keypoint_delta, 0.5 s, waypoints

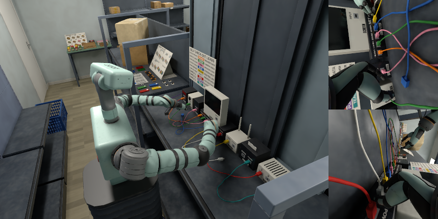R 285 841 1039, 64 72 27, -38 0 92, 7, tips 17 26 104, 14 53 105, 6 38 52. L 84 814 1279, 12 71 70, -99 0 17, 21, tips 13 -16 104, 13 -62 105, 6 -37 62. Base. Camera 882, -4 53 85, 100 7 0

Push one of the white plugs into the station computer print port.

R495497497504499493498499509t496494500i499506500m500499508 L498499499504499499495499500t500500500m500500500 B500500500
